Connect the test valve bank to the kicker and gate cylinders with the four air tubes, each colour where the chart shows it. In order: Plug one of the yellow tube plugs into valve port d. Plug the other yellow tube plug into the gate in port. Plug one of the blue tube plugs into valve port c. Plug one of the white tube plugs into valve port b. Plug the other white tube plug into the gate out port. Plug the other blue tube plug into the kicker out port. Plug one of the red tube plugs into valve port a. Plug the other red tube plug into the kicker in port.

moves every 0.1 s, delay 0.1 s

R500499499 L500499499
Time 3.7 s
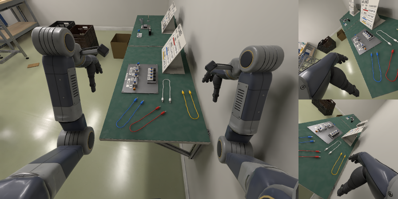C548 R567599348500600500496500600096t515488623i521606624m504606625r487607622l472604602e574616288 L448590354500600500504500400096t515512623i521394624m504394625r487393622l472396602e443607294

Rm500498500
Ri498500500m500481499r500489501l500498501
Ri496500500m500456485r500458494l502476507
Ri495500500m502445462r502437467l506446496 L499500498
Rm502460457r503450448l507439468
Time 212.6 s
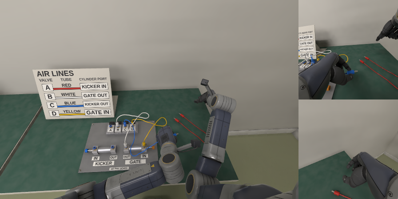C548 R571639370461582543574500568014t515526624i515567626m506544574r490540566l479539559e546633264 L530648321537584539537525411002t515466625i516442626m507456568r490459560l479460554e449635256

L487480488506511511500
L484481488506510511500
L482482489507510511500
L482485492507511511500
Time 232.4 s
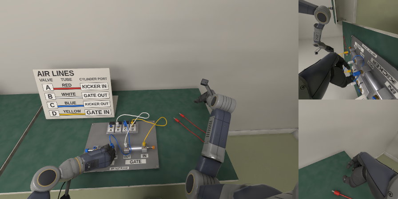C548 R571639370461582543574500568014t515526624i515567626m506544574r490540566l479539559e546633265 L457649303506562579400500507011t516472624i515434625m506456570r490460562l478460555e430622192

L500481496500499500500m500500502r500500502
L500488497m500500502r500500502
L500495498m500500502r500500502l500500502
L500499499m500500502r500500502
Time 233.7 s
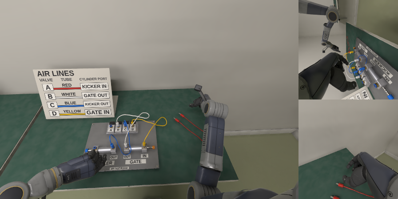C548 R562644365461581543574500568014t515526624i515567626m506544574r490540566l479539559e547636254 L446635289501562579400500502041t515492624i515415625m506456574r490460566l479461560e434610178

R484515491 L471485479
R486516492 L470486481500498500500e512501498
R486516492 L469487481500497500500
R487517493500500501500 L468487482500497500500
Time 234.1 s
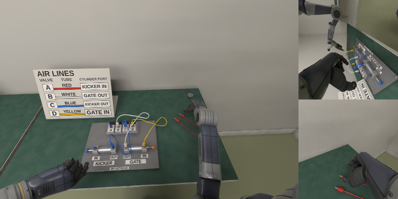C548 R555651362460580544574500567014t515526624i515567626m506544574r490540566l479539559e549637246 L433629280499562579400500498041t516492624i515415625m506456574r490460566l479461560e439608176

R489517493 L466488483500497500500e499506504
R489518494 L464489484500497500500e497512509
R490520495501500500500 L464490485500497500500
R491520496 L467492488500497500500
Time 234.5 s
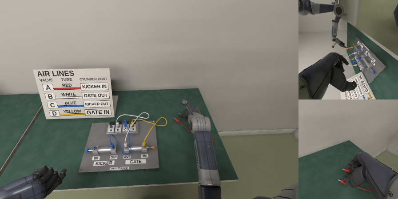C548 R550659359460580544574500567014t515526624i515567626m506544574r490540566l479539559e551638241 L418623273495562579400500494041t516492624i515415625m506456574r490460566l479461560e437610178

R494517497 L471494490
R496513497 L478495493500498501500
R498508498 L484496495
R499504499 L492498497
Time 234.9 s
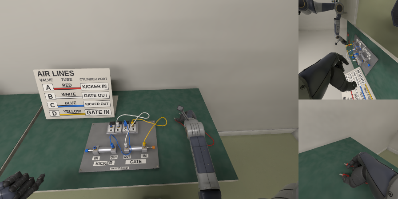C548 R547666358460580545574500567014t515526624i515567626m506544574r490540566l479539559e552638239 L406621269493562578400500491041t516492624i515415625m506456574r490460566l479461560e431608177

L498499499
hold
hold
hold
hold
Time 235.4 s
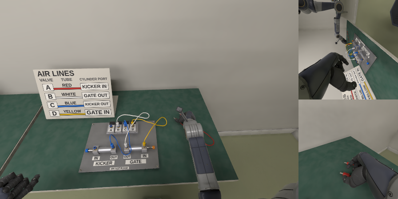C548 R547666358460580545574500567014t515526624i515567626m506544574r490540566l479539559e552638239 L405620269492562578400499491041t516492624i515415625m506456574r490460566l479461560e431608177

hold
R502499500
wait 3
R500501499
R499503500
R498505500
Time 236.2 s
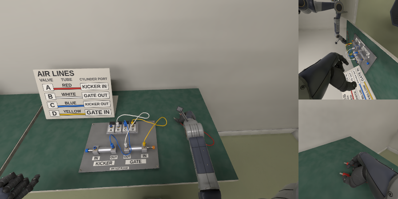C548 R547667358460580545574500567014t515526624i515567626m506544574r490540566l479539559e552638239 L405620269492562578400499491041t516492624i515415625m506456574r490460566l479461560e431608177

R498505500
R499505500
R500505500
R501505500
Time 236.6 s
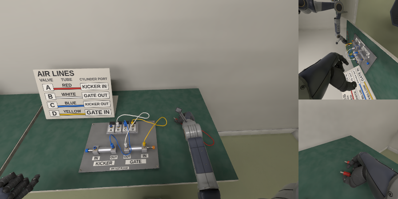C548 R547669359459580545574500567014t515526624i515567626m506544574r490540566l479539559e552638239 L405620269492562578400499491041t516492624i515415625m506456574r490460566l479461560e431608177

R501505499
R501505499
R501505500
R501504500
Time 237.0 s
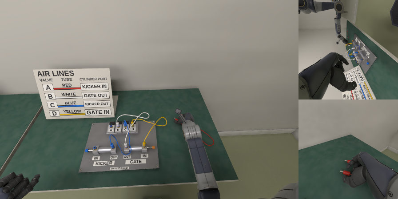C548 R547671359460580545574500568014t515526624i515567626m506544574r490540566l479539559e552638239 L405620269492562578400499491041t516492624i515415625m506456574r490460566l479461560e431608177

R501503499
R500502499
R500502499
hold
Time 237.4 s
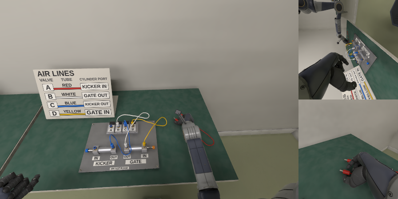C548 R547673359460580545574500567014t515526624i515567626m506544574r490540566l479539559e552638239 L405620269492562578400499491041t516492624i515415625m506456574r490460566l479461560e431608177

R501501499
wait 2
R500502500
Rt499500501
R501500499
R501500500
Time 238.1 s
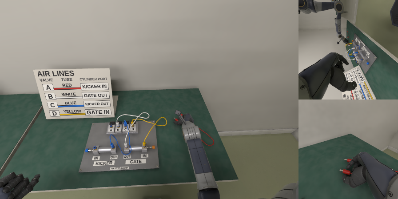C548 R547673359459580545574500567014t516527624i515567625m506544574r490540566l479539559e552638239 L405620269492562578400499491041t516492624i515415625m506456574r490460566l479461560e431608178

Rt498499500
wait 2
Rt498499500
Rt499506500i500495500
hold
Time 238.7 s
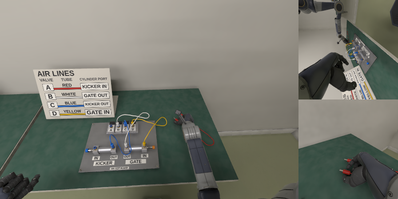C548 R547673359459580545574500567014t515527625i515566626m506544574r490540566l479539559e552638239 L405620269492562578400499491041t516492624i515415625m506456574r490460566l479461560e431608178

Rt499506500i500494500
R500500500t499506499i500494500
Rt499506499i500494500
Rt499506500i501494500
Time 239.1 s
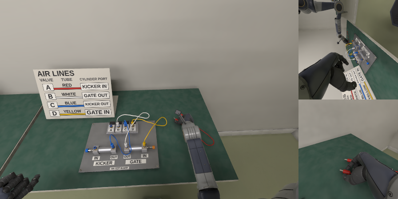C548 R547673359460580545574500567003t516533625i516560626m506544574r490540566l479539559e552638239 L405620269492562578400499491041t516492624i515415625m506456574r490460566l479461560e431608178

Rt499501499i500497499
Rt500505498i501493497m500500498r500500499l500500499
Rt500507497i501492497m500500497r500500497l500500497
Rt500509498m500500497
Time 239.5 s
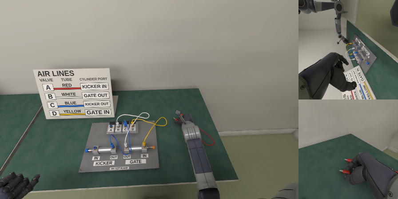C548 R547673359460580545574500567002t516533624i516558625m506544573r490540565l479539558e552638239 L405620269492562578400499491041t516492624i515415625m506456574r490460566l479461560e431608177

R501501499t500508498i501493498m500500497r500500497l500500497
Rt500507498i501494498m500500497r500500497l500500498
Rt500506498m500500497r500500497l500500498
R501500500m500500497r500501498l500501498
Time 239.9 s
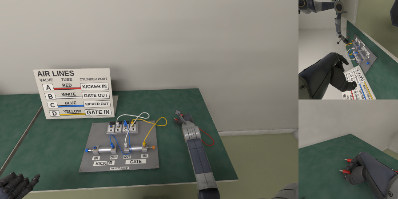C548 R547673359460580545574500567002t516534624i516558625m506544568r490540560l479540554e552638239 L405620269492562578400499491041t516492624i515415625m506456574r490460566l479461560e431608178

Rt500507498i501493498m500500497r500501498
Ri501492498m500500497l500501498
Rt500505499i501495499r499501499
Rm500499500l500500501
Rm500500501r500500501
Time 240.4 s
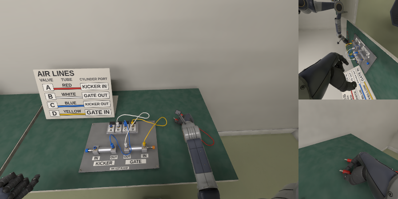C548 R547673359460580545574500567002t516534624i516558626m506544566r490542559l478541553e552638239 L405620269492562578400499491041t516492624i515415625m506456574r490460566l479461560e431608178

Rm500500502
R500498499
R500495499
R500489500
R500483500
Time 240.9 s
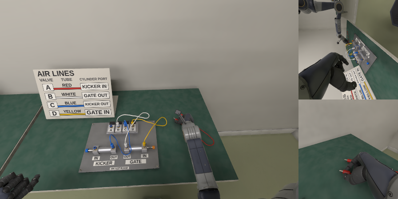C548 R547672359460580545574500567002t516534625i516558626m506544568r490541560l478541554e552638239 L405620269492562578400499491041t516492624i515415625m506456574r490460566l479461560e431608177

R500473500500498497500
R499466499501495494500
R497461499501494492500
R496461499501493491500
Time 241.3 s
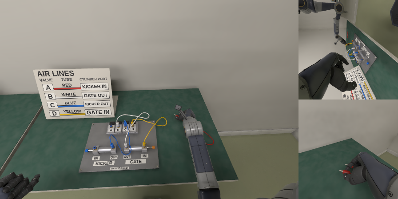C548 R546659359462582544571495571002t516534625i516558626m506544568r490541560l478541554e551638241 L405620269492562578400499491041t516492624i515415625m506456574r490460566l479461560e431608177

R495464500501493490500
R493468500501493490500
R490471500502491489500
R488475500502490487500
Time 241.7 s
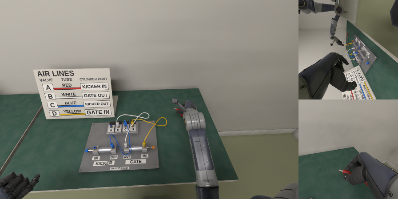C548 R543644359471586541561484578002t516534625i516558626m506544568r490541560l478541554e549637245 L405620269492562578400499491041t516492624i515415625m506456574r490460566l479461560e431608177

R484478499502490486500
R480479499502490487500
R476479499502490487500
R474480499502490486500
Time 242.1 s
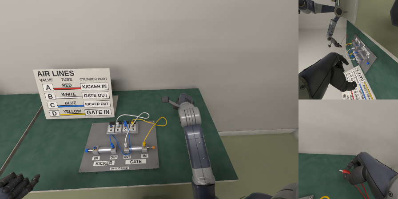C548 R536635359483590540544470585002t516534625i516558626m506544568r490541560l478541554e547637250 L405620269492562578400499491041t516492624i515415625m506456574r490460566l479461560e431608177

R471482498502490486500
R469484497502490487500
R468487497502490487500
R469490497501490486500
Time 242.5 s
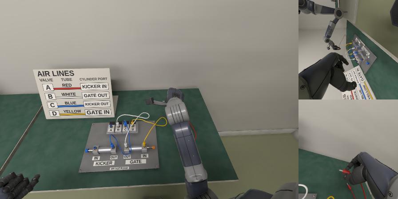C548 R523627358495591541523461589002t516534625i516558626m506544568r490541560l478541554e543636254 L405620269492562578400499491041t516492624i515415625m506456574r490460566l479461560e431608177

R469493496502490486500
R469496496502490487500
R470499495502490487500
R470500494502490487500
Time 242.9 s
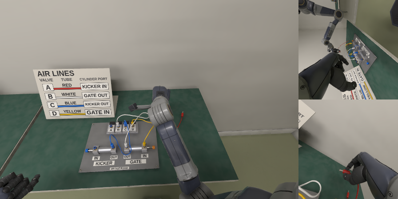C548 R510625357508590544500456590002t516534625i516558626m506544568r490541560l478541554e540634256 L405620269492562578400499491041t516492624i515415625m506456574r490460566l479461560e431608177

R469500493502490486500
R468500492502490486500
R467500493502490487500
R467501493501489487500
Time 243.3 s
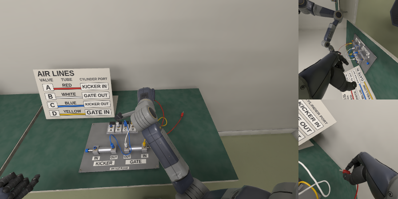C548 R496625355520585548478456587002t516534625i516558626m506544568r490541560l478541554e537633259 L405620269492562578400499491041t516492624i515415625m506456574r490460566l479461560e431608177

R467500492502489487500
R468500491502490487500
R468500491502490486500
R468500491502490486500
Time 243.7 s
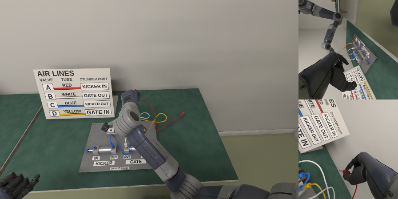C548 R481625352529579554456461581002t516534625i516558626m506544568r490541560l478541554e533631261 L405620269492562578400499491041t516492624i515415625m506456574r490460566l479461560e431608177

R468500491502490487500
R468501490502490488500t501505499e484493503
R466505488501491489500
R465509485501492490500
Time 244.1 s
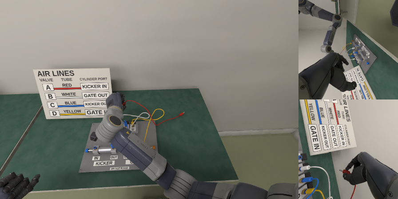C548 R467626348536571561437470572002t516534625i516558626m506544568r490541560l478541554e526628263 L405620269492562578400499491041t516492624i515415625m506456574r490460566l479461560e431608177

R467512484502492490500
R471516485502492490500
R478520489501493491500
R486523493501493491500
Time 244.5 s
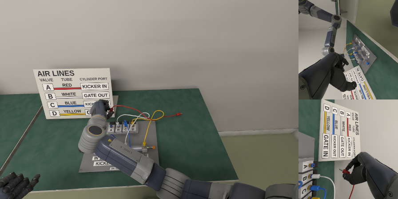C548 R453632343539563567425480563002t517534625i516558626m506544568r490541560l478541554e522626264 L405620269492562578400499491041t516492624i515415625m506456574r490460566l479461560e431608177

R491529495501494492500
R494534497501495494500
R497533499501495495500
R500528499500496496500
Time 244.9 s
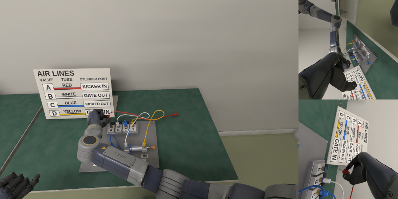C548 R448645341541558571419488557002t517534625i516558626m506544568r490541560l478541554e522626263 L405620269492562578400499491041t516492624i515415625m506456574r490460566l479461560e431608177

R502520499500497497500
R501513499500498498500
R501506499
hold
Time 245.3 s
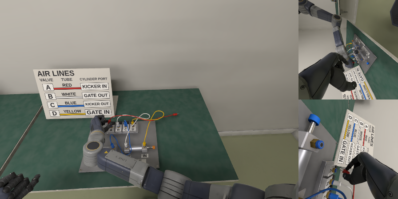C548 R448653341541556572416492554002t517534625i516558626m506544568r490541560l478541554e523627263 L405620269492562578400499491041t516492624i515415625m506456574r490460566l479461560e431608177

R501499499500500500500
hold
hold
hold
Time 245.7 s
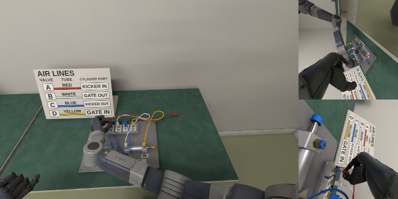C548 R448653341541556572416492554002t517534625i516558626m506544568r490541560l478541554e523627263 L405620269492562578400499491041t516492624i515415625m506456574r490460566l479461560e431608177

hold
hold
hold
hold
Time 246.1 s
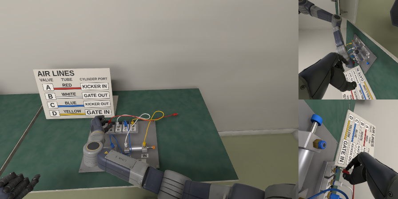C548 R448653341541556572416492554002t517534625i516558626m506544568r490541560l478541554e523627263 L405620269492562578400499491041t516492624i515415625m506456574r490460566l479461560e431608177

hold
hold
hold
hold
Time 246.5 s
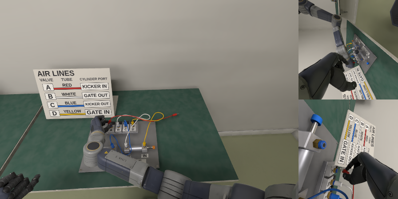C548 R448653341541556572416492554002t517534625i516558626m506544568r490541560l478541554e523627263 L405620269492562578400499491041t516492624i515415625m506456574r490460566l479461560e431608177

hold
hold
hold
hold
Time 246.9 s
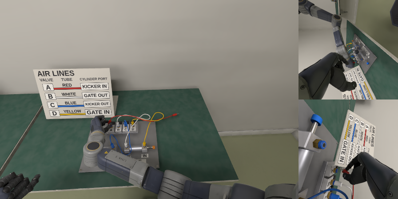C548 R448653341541556572416492554002t517534625i516557626m506544568r490541560l478541554e523627263 L405620269492562578400499491041t516492624i515415625m506456574r490460566l479461560e431608177

hold
hold
hold
hold
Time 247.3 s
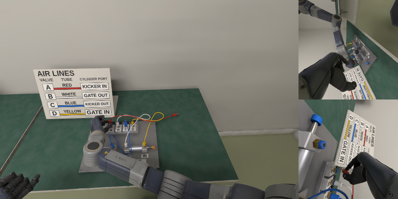C548 R448653341541556572416492554002t517534625i516557626m506544568r490541560l478541554e523627263 L405620269492562578400499491041t516492624i515415625m506456574r490460566l479461560e431608177

hold
hold
hold
Rt498503499i500497499
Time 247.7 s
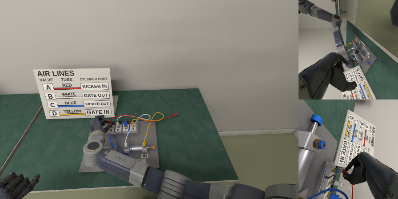C548 R448653341541556572416492554000t517537624i517554625m506544568r490541560l478541554e523627263 L405620269492562578400499491041t516492624i515415625m506456574r490460566l479461560e431608177

hold
Rt499502501i500499501m500499507r500499506l501498505
hold
Rt499503501i500498501l500499504
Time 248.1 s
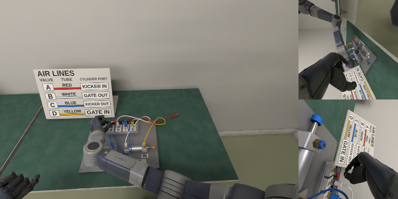C548 R448653341541556572416492554000t515539624i517553625m507543572r490540563l479539557e523627263 L405620269492562578400499491041t516492624i515415625m506456574r490460566l479461560e431608177

Rt500501500i500499500
R500497499t500502499i500497499
R499489499497502502500t500498499i500503500
R497480499494504504500t500493499i499511500
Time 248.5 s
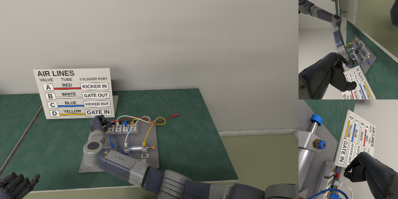C548 R448652341541556572416492554000t515538625i517550625m506543575r490540566l479539559e522626263 L405620269492562578400499491041t516492624i515415625m506456574r490460566l479461560e431608177

R496472500492505506500t500491499i498515500
R496469501490506508500t500492500
R498476501488506509500
R500484501488506508500
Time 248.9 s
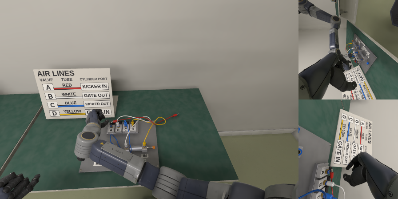C548 R446641341539569560422491562009t515530624i515564625m507543575r490540566l479539559e517622266 L405620269492562578400499491041t516492624i515415625m506456574r490460566l479461560e431608177

R501488503488507508500
R502489505488507509500
R503490506488507509500
R503491507488507509500
